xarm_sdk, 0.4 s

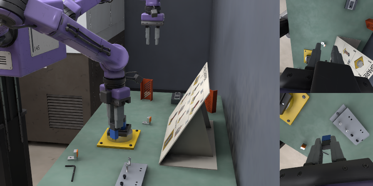R 474 -182 156, 0 0 -100, 87 -49 0, 23. L 461 336 331, -1 0 -100, 99 12 -1, 28. Base. Camera 838 -1147 593, -27 91 -31, 96 28 0
right.set_servo_cartesian([474.2, -182.1, 155.8, 179.9, -0.3, 60.5])
right.set_gripper_position(206)
left.set_servo_cartesian([460.8, 336.2, 331.3, -179.6, 0.0, 96.9])
left.set_gripper_position(253)
base.move(0.0, 0.0, 0.0)

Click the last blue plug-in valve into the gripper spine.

right.set_servo_cartesian([435.7, -154.6, 167.4, 180.1, -0.5, 94.9])
right.set_gripper_position(0)
left.set_servo_cartesian([460.7, 336.3, 331.3, -179.7, -0.1, 97.0])
base.move(0.1, 0.0, 0.0)
